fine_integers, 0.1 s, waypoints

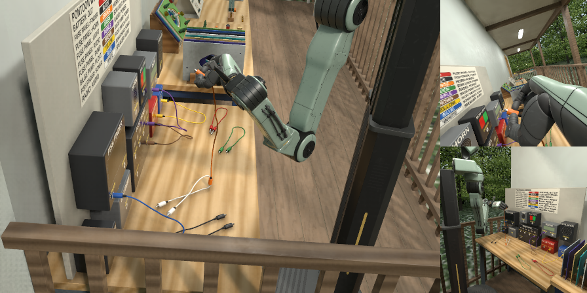R 436 126 438, 83 -29 -49, -14 -94 32, 0, tips 22 41 128, 26 67 131, 8 54 76, -14 52 68. Base. Camera 80 1264 964, 20 -82 -54, -96 -28 6
43572,12617,43762,24393,471,13470,26,2185,4075,12797,2552,6659,13067,791,5362,7629,-1376,5198,6774,0,0,0

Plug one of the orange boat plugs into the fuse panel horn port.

40429,14670,46239,23462,1075,13577,0,2386,4938,12410,2662,5817,12629,790,5365,7624,-1372,5158,6847,8,1,-1
